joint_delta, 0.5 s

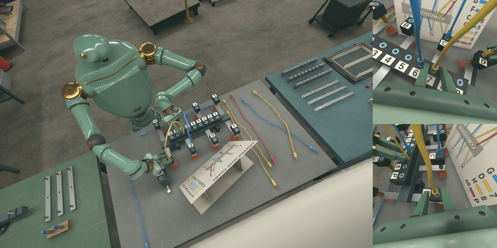R joints 74 10 -52 49 121 -94 -39, 606 -3 149, -6 72 -69, 100 9 0, 30. L joints 80 43 -89 128 63 -109 126, 498 159 147, 72 6 -69, 8 -100 0, 30. Torso joints 345. Base. Camera 989 18 1087, -47 17 -87, 54 83 -13

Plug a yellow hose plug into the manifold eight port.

R548544515524561425562500 L564511533587687368611500 B500500500
